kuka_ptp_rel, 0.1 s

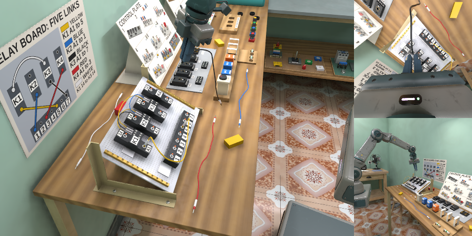R joints -30 30 -27 85 15 53 119, 653 114 277, 25 1 -97, -85 48 -22, 5. Torso joints 528. Base. Camera 298 831 708, 36 -68 -64, -88 -47 -1

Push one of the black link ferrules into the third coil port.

PTP_REL {A1 -4.12, A2 3.84, A3 -2.27, A4 -1.72, A5 -4.79, A6 0.69, A7 3.75}
GRIP(0.0)
